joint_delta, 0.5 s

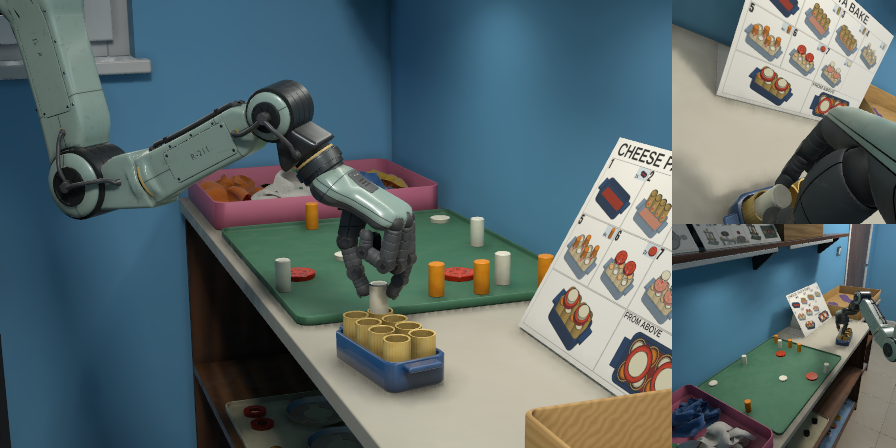R joints 72 7 109 6 -79 -9, 284 -493 98, 1 0 -100, 47 -88 0, 10, tips 20 35 148, 21 74 150, 9 54 76, -13 51 68. Torso joints 755. Base. Camera -686 -1455 501, 66 71 -23, 73 -68 -2

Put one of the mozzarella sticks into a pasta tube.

R501496483501521497490t501510498i502491497m500499500r500499500
